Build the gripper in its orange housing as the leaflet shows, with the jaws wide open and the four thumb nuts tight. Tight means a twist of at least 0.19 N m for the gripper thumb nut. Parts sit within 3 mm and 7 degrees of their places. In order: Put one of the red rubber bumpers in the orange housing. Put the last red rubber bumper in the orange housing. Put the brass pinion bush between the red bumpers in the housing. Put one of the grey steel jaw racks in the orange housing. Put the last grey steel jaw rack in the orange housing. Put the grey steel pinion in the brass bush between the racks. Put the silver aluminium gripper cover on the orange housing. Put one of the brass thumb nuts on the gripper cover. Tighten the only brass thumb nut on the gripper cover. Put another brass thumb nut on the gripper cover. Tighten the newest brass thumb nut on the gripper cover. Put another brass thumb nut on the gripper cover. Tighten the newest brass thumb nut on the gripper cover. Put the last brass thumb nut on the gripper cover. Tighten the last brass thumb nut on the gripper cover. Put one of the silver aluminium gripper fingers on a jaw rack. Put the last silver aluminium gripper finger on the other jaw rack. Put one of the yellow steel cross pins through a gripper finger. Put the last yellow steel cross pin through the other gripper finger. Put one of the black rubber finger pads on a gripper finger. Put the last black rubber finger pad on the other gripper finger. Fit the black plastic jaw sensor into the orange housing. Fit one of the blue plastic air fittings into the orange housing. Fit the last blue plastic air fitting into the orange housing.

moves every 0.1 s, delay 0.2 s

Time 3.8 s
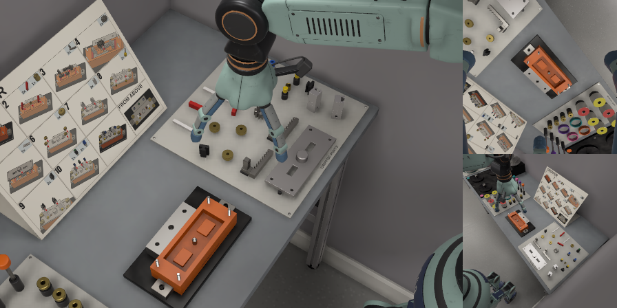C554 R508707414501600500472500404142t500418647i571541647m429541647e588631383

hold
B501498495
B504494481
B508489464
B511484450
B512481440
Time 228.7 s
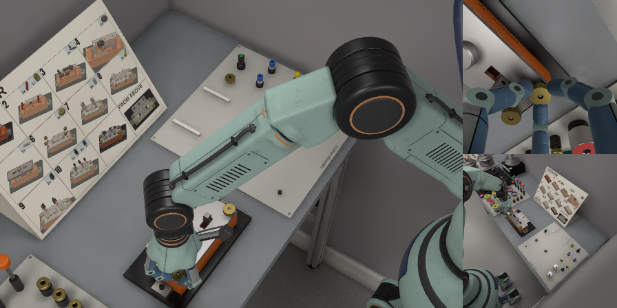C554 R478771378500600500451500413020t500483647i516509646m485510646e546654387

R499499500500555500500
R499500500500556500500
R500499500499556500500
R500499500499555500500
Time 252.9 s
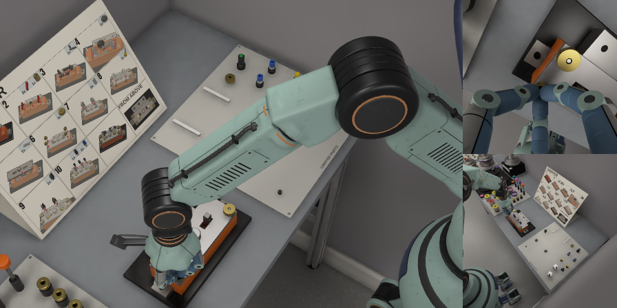C554 R477769378499600500550501587002t500490645i507505644m493505644e546654387

Rt500490501i511506502m489507502
Ri511506502m489506502
Ri505503502m490505503
Ri501501501m491504503
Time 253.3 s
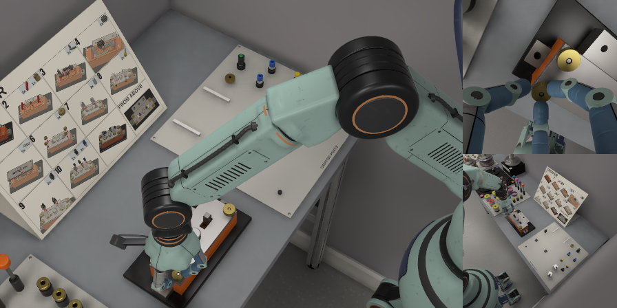C554 R477769378499600500550501587022t500479646i516510646m486509644e546654387

Ri499499500m494502502
R501501501500493500500m501498500
R502502503500484499500m503498500
R502501503501474499500
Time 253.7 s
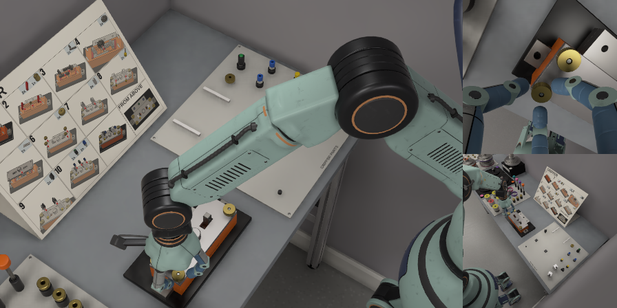C554 R477769378500600500549501587031t500478647i519512647m477513647e546654387

R501500502501467500500m502499500
R501502501500469500500
R501504501500475500500
R500504500500486500500
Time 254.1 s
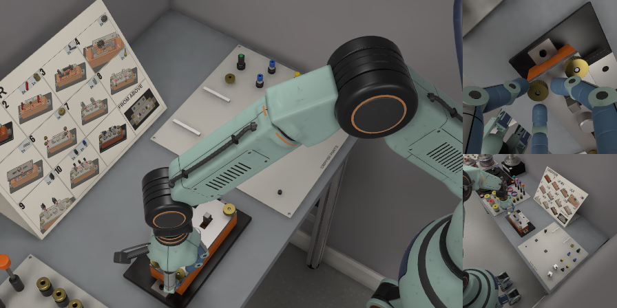C554 R478770379500600500505500600028t500478647i519511647m481511647e546654388

R500502500500495500500
Rt500501500
hold
Ri497498500m504498500
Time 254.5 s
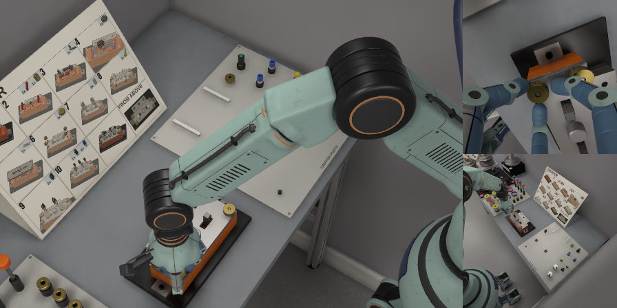C554 R478771379500600500492500600028t500478647i519511647m481511647e546654388

Ri496497500m505497500
Ri496497500m505497500
Ri495497500m505497500
Ri498499500m501499500
Rt500510496i489494494m512493493
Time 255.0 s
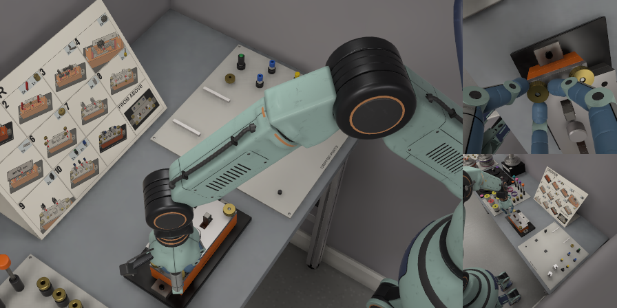C554 R478771379500600500492500600022t500478647i516509647m485509648e546654388

Rt500520490i477487484m524487483
Rt500528484i468482474m533481473
Rm531481474
R500499500500505500500i471481476m530481475
R500499500500510500500
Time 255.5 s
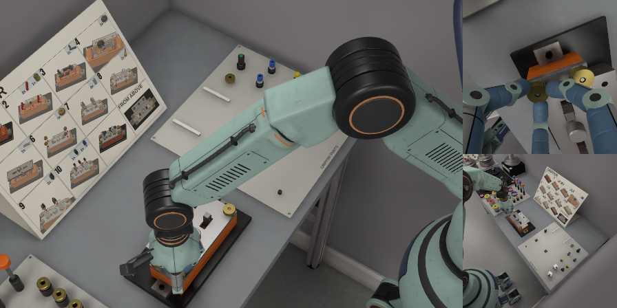C554 R478771379500600500492500600017t500480646i513508646m488508646e546654388

R500499500500512500500m529480475
R500499499500512500500t500522489i475485482m524481481
R500499499500510500500t500519491i478488486m519483485
R500499499500508500500t500520490i476488484m520481484
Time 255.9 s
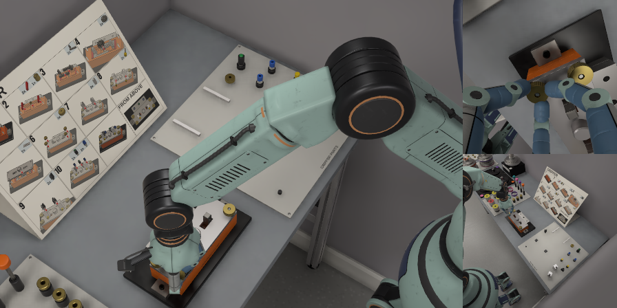C554 R478771379501600500506500600017t500480646i514507646m489510646e545654388

R500499499500508500500t500523488i473487481m523479481
R500499499500508500500t500525486i470486478m526477477
R500499499500507500500t500526485i468486476m526476475
R500499500500507500500m525475476
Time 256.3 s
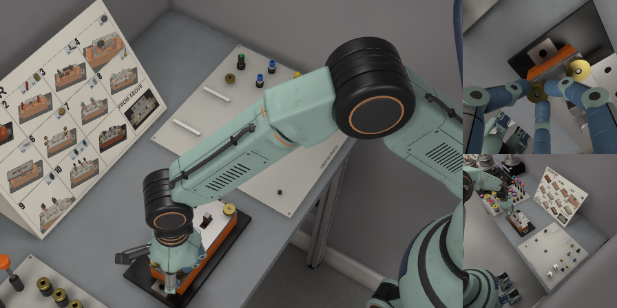C554 R478771379501600500519500598017t500480646i514506646m489511646e545654388

R500499500500506500500m525474476
R500499499500504500500
R499499499500503500500i467488476m523473476
R499499500500503500500
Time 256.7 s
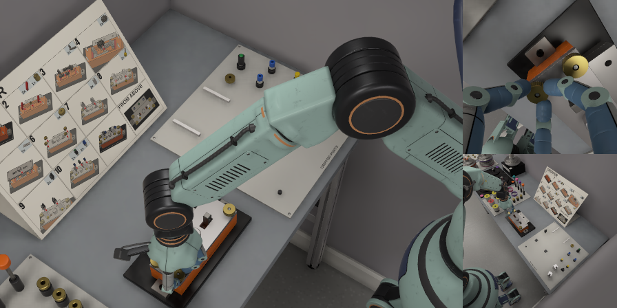C554 R478771379501600500527500596017t500480646i515505646m491511645e545654388

R500499500500503500500m523471476
R500499499500503500500
R500499499500503500500i467490476
R500499499500503500500t501526485m522470475
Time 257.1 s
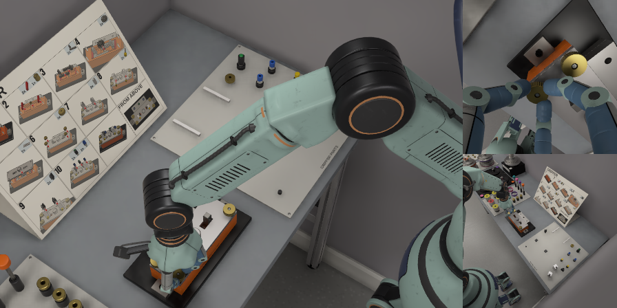C554 R478771379501600500531500595017t500480646i515505645m491511645e545654388

R500499499500503500500
R499499500500503500500t501526485i466491477m521469475
R500500500500499500500
hold
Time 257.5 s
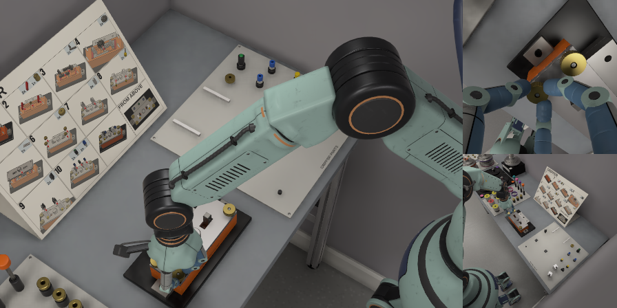C554 R478771379501600500533500594017t500480646i515505645m490511645e545654388

Rt501526485i466492477m521468475
hold
Rt501526485i466492477m521467474
Rt501517492i478495488m515478486
Rt500503499i496499499m503496499
Rt500498500i501501500m499501500
Rt500497500i502502500m498501500
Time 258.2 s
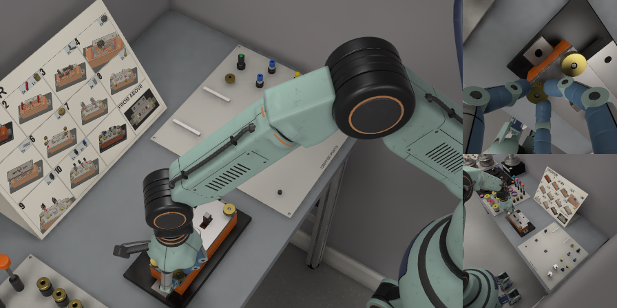C554 R478771379501600500531500595018t500480646i515505646m490511646e545654388

R500500500500501500500
hold
Rt500501500
Rt500503499m499499499
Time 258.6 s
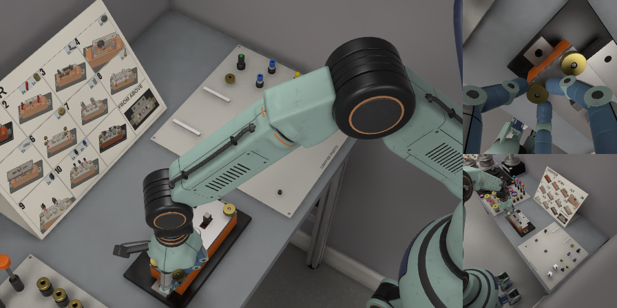C554 R478771379501600500532500595024t500477646i517507646m488513646e545654388

Rt500503500
hold
Rt500502500
R500498500t500498500i504503500m494502501
R500490501t500497500i504504500m493501501
R501483506500498500500t500496500i504504501m493501501
R504478520500494500500t500498500m496500500
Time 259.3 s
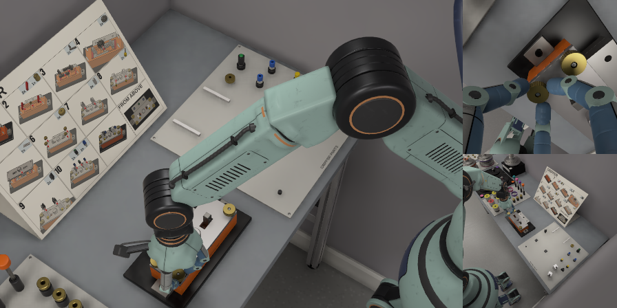C554 R478770379501600500533500595027t500477646i519508646m484513646e546654388

R507481535500490500500i501502500
R509487550500487500500
R510495558500485500500m499499500
R511500561500484500500
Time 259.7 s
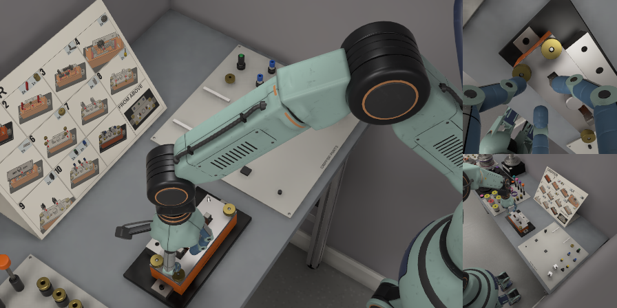C554 R480762390500600500522500598034t500475646i522512646m479513646e552649394

R510501561501483500500
R510501562501482500500
R511501561501482499500
R511501561501481499500
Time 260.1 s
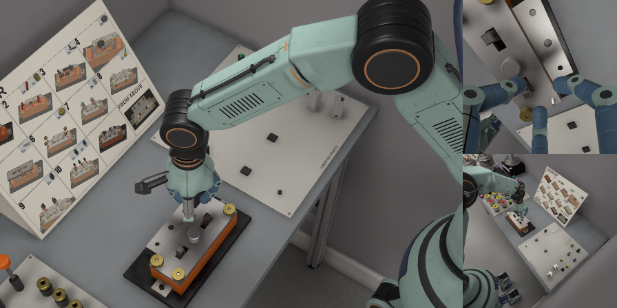C554 R485762416500600499497501600034t500475646i522512646m478512646e554648405

R511502562501480500500
R511502561501480500500
R511502560501480500500
R511501561501480500500
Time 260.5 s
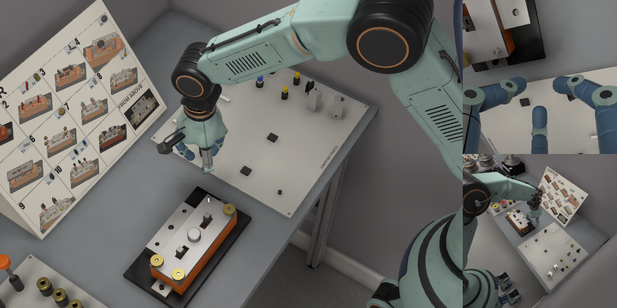C554 R490762443501600499469501595034t500475646i522512646m478512646e555651417

R511501561501480500500
R511501561500480500500
R511502560500481500500
R511502561501482500500
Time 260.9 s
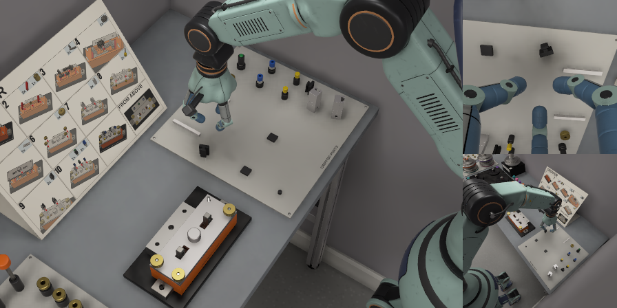C554 R494763470500600499442501581034t500475646i522512646m478512646e556657429

R511504561501482500500
R511510558501482500500
R510518553501483500500
R507529541501486500500
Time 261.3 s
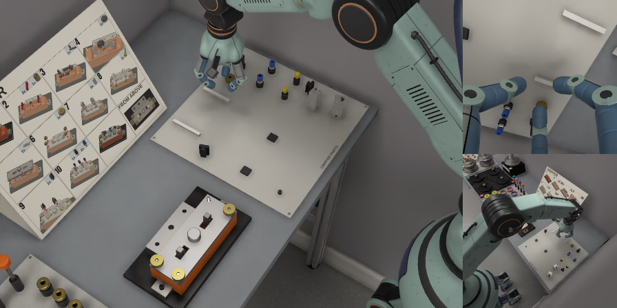C554 R499764496501600499422501562034t500475646i522512646m478512646e556669443

R504534527501489500500
R502530513501493500500
R500520504
R499509500
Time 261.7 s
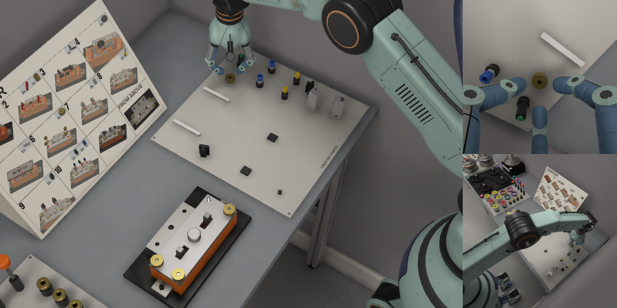C554 R502777512501600499411502546034t500475646i522512646m478512646e555683452

hold
R500500499
hold
hold
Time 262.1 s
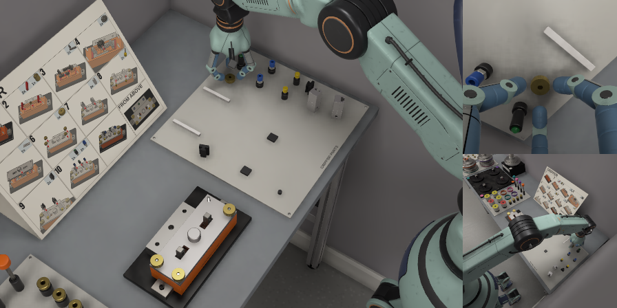C554 R502780512501600500411501545034t500475646i522512646m478512646e554684452

R500504500500499501500
R500509500500498501500
R500511500
R499509500
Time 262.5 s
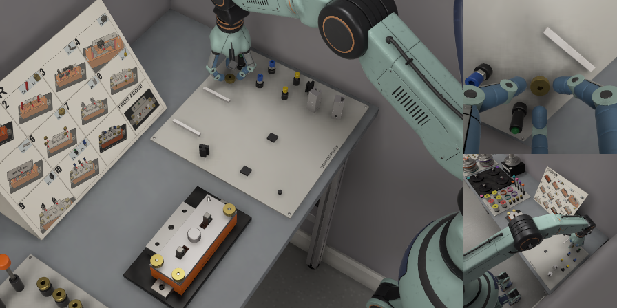C554 R502781512500600500410500544034t500475646i522512646m478512646e554685452

R499505500
hold
hold
Rt500505500i496498500m504498500
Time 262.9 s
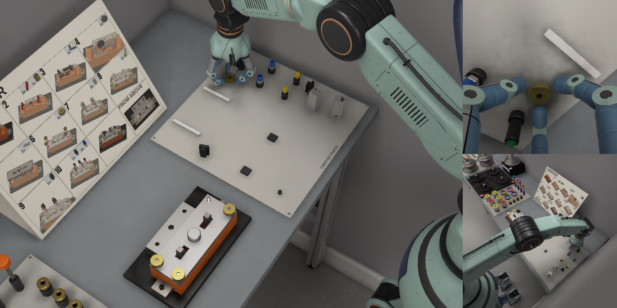C554 R502785512500600500410500543034t500475646i522512646m478512646e554686452

hold
Rt500505500
Rt500505500i496498500m504498500
Rt500504500m504498500
Rt500505500i496498500
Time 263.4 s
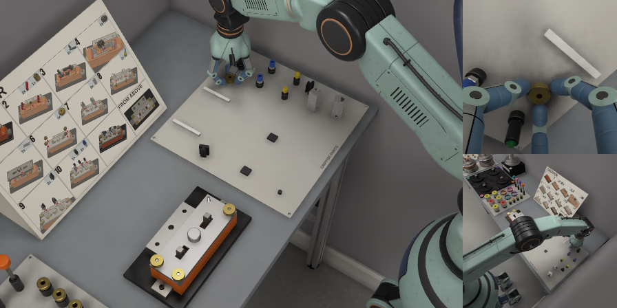C554 R502785512500600500410500543025t500480646i518510646m482510646e554686452

Rt500501500i499499500m501499500
Rt500504498i495497498m505497498
Rt500507496i491495495m510494495
Rt500509496i489494494m511493494
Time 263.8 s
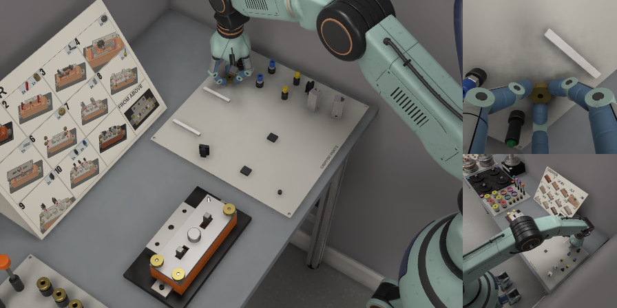C554 R502784512500600500410500543022t500482647i516510647m483510647e554686452

Rt500505497i493496496m507495496
Ri494496497
hold
Rt500506498i494497497m507496497
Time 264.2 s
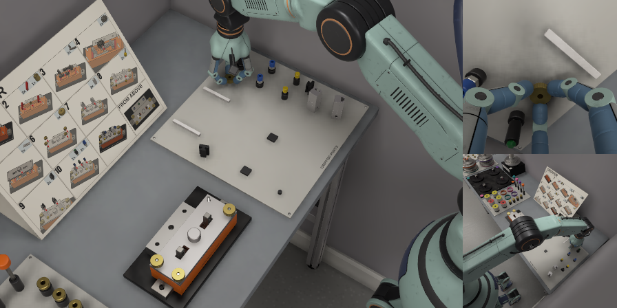C554 R502785512500600500410500543020t500483646i515509646m484509646e554686452

hold
R500499500
R500492500500499500500
R500483500500496500500
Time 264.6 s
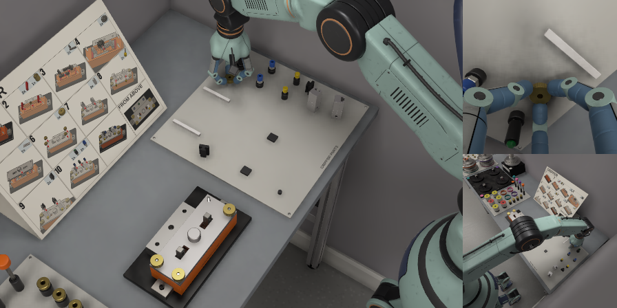C554 R502785512500600500410500543020t500483646i516509646m484509646e554686452

R500472496500487500500
R499464489500476500500
R497463477500464500500
R496466466500454500500
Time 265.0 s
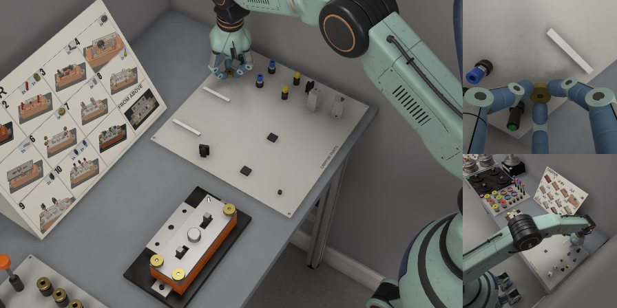C554 R502776511500600500405500530020t500483646i516509646m484510646e555679450

R495476457500451499500t500507497i492496496m508494496
R494486452500450499500t500508497i491495496m509493495
R494494450500450499500t500508496i490495495m510493494
R494496448499449500500
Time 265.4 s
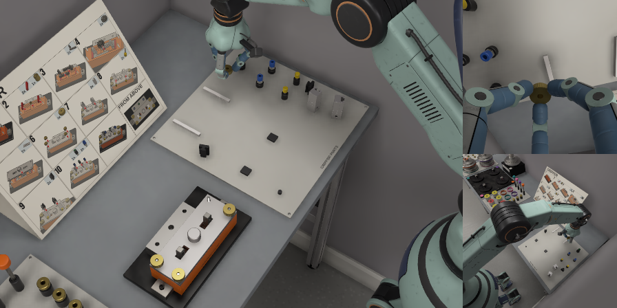C554 R500763495500600500407500464020t500483646i516509646m484509646e557664438

R494498448499450500500m510494495
R494498449500451499500
R493498448500450499500
R493498447499450500500
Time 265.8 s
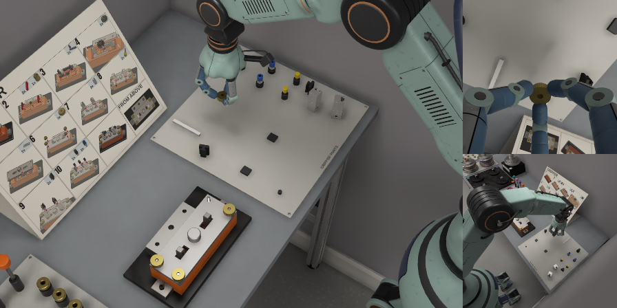C554 R498762473500600500457500410019t500483646i515509646m484509646e558654427

R494498447499451500500
R494498445500451500500
R493498441500451500500
R493498440499454500500
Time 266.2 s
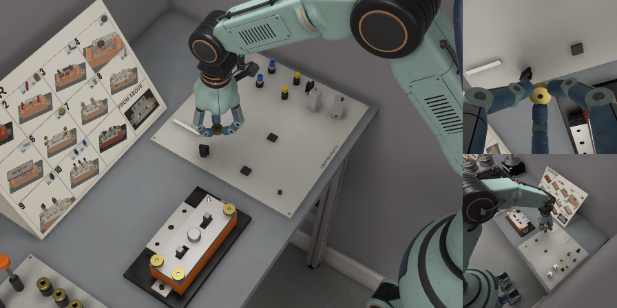C554 R495761450500600500530500405019t500483646i515509646m484509646e559648416

R494502445499460499500
R494507454500467500500
R496512472499479500500
R499515487499489500500
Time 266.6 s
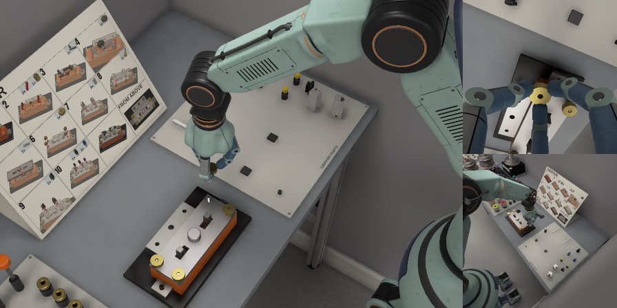C554 R492761428501600501579500438019t500483646i515509646m484509646e558646408

R500511496499495500500t500506497i492496496m508494496
Rt500505498i494497497m506495497
hold
hold
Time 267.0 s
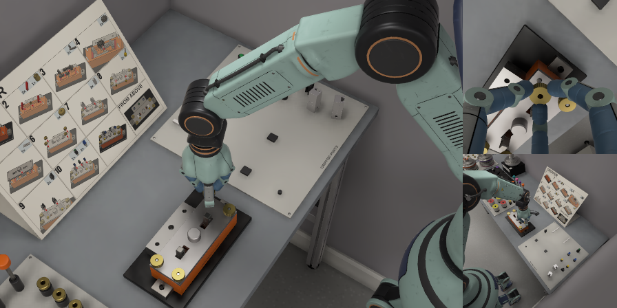C554 R491766420501600500590499457020t500483646i515509646m484509646e556647405

R499501501
R499503501
R500504501
R500505500
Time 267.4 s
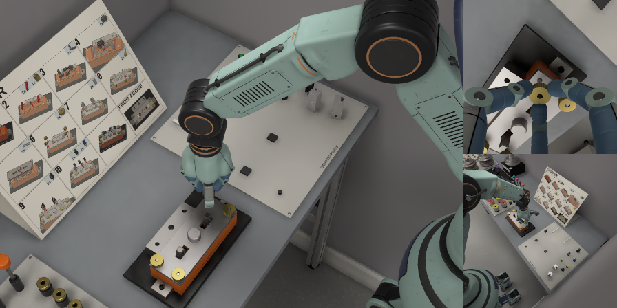C554 R491766420501600500590499457020t500482646i516509646m484509646e555648406

R500505500
R500505500
R500504500
R500504500
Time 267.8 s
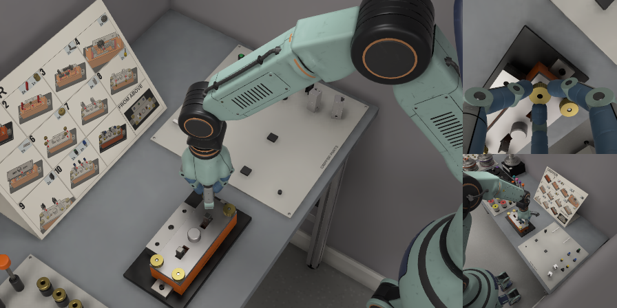C554 R491769420501600500590499457020t500482646i516509646m484509646e554648406

R500503500
R500502500
hold
Ri494496498m507496497
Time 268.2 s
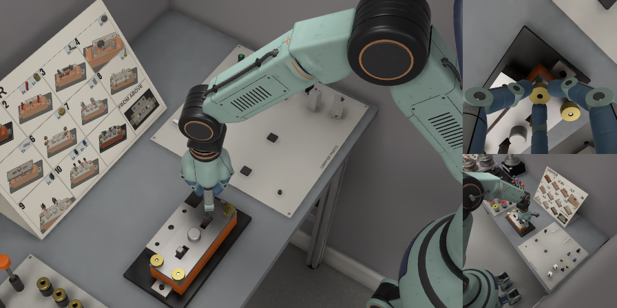C554 R491770420501600500590499457020t500483646i515509646m484509646e554649406

hold
R500500500500507500500
R500500500500519500500
R500500500500533500500
R500500501500546500500
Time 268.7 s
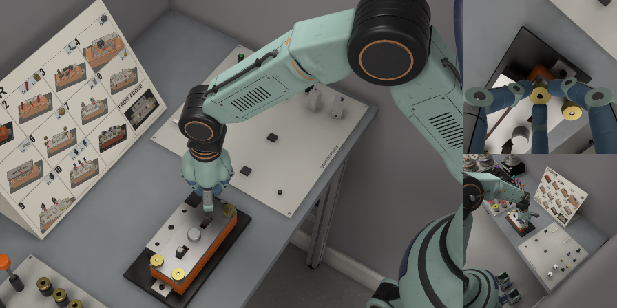C554 R491770420501600500584499445020t500483646i516508646m484510646e554649406

R500500501500553500500
R500500500500554500500t500507497i492496496m508494496
R500501500500555500500t500508497i491495495m509493495
R500500500500554500500i490495495m509492495
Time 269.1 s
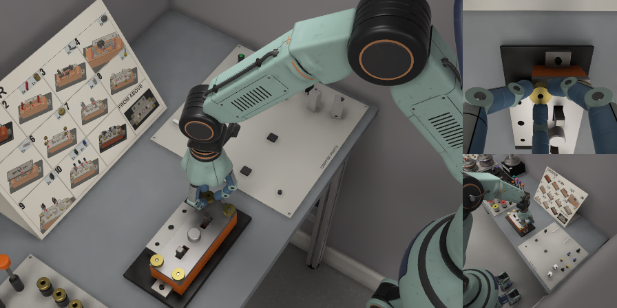C554 R491770420501600500534500406020t500483646i516508646m484510646e554649406

R499500500500555500500
R499500500500555500500
R500500500500556500500
R500500501499555500500
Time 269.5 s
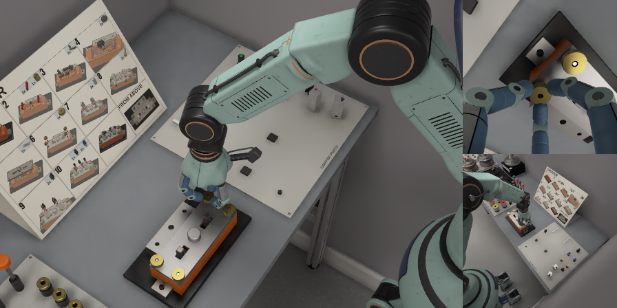C554 R491770420500600500446500416019t500483646i516508646m485509646e554649406

R499500501499555500500
R499500500500555500500
R499500500500555500500t500508496i489497495
R499500501500555500500
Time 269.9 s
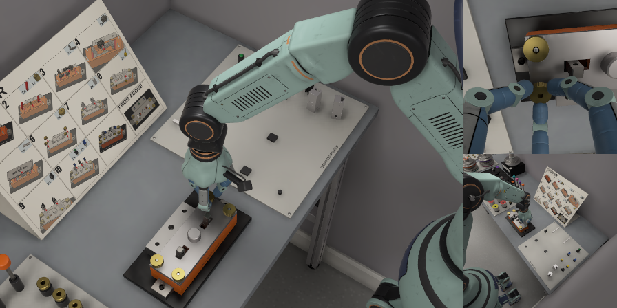C554 R491770420501600499404500473019t500483646i516508646m485509646e554649406

R500500501500554500500
R500500501500555500500
R499500501500556500500
R499500501500554500500
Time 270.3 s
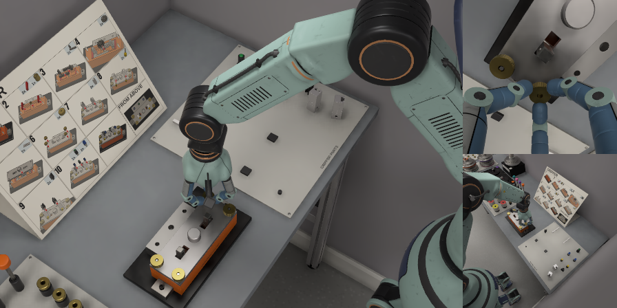C554 R491770420501600500421501562019t500482646i516508646m485509646e554649406

R500500501500555500500
R500500501500556501500
R500500501500556500500
R500500501500554500500
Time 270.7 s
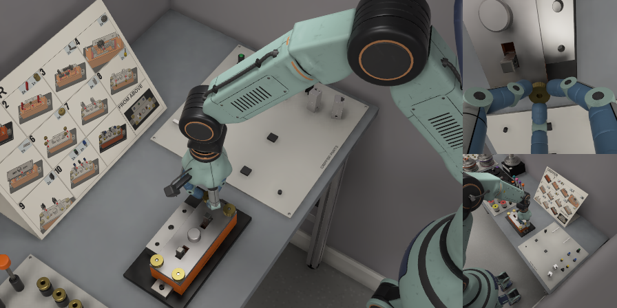C554 R491770420500600500493500600019t500482646i516508646m484508646e554649406

R500500501500554500500
R500500500500555500500
R500500500500556500500
R500500501501555500500
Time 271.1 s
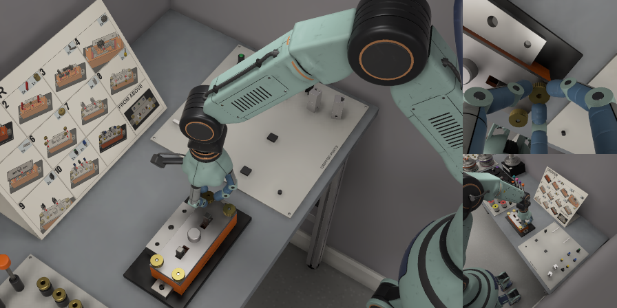C554 R491770420500600500568500574019t500482646i515508645m484508646e554649406

R500499501500549500500
R500499500500539500500t500509496i492496496
R500500500500527500500
R500500500500512500500
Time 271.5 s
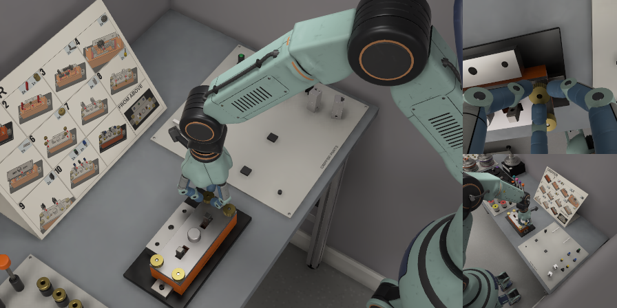C554 R491770420500600500599500517019t500482646i515509645m484508646e554649406

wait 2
Rt500507497i493497497m507495496
Rt500502499i498499499m502498499
Rt500499500i501501500m499500500
Rt500498500i502501500m498501500
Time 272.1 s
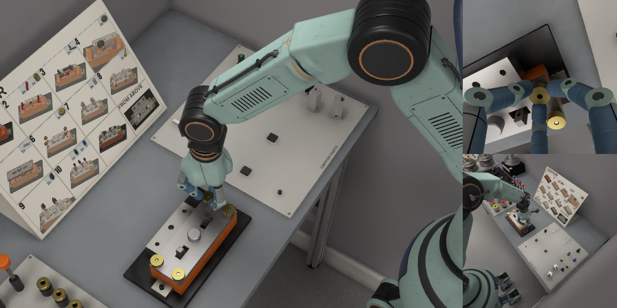C554 R491770420500600500600500500022t500481646i516509646m483509646e554649406

Rt500498500
hold
R500500500500498500500
R500497500500487500500t500499500
R500495500500474500500
R500497500500461500500t500499500i501501500m500501500
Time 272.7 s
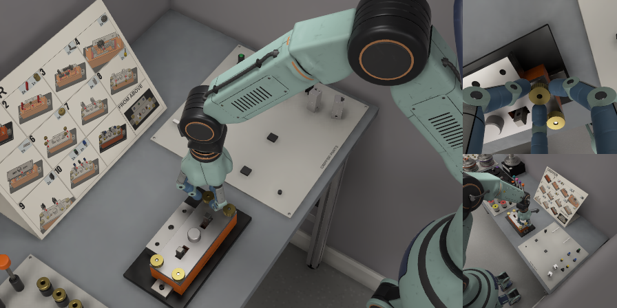C554 R491770420500600500600500508025t500480646i517510646m482510646e554649406

R500499500500450500500i501501501
R500500500500445500500i501501501
R500500500500444500500
R500500500500445500500
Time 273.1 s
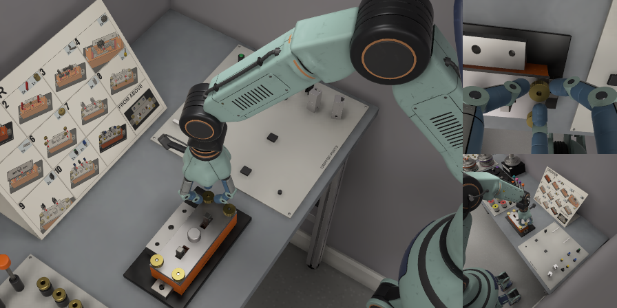C554 R491769420500600500572500570027t500479646i518511646m482511646e555648406

R500500500500445500500
R500500500501444500500
R500500500500444500500
R500500500500445500500
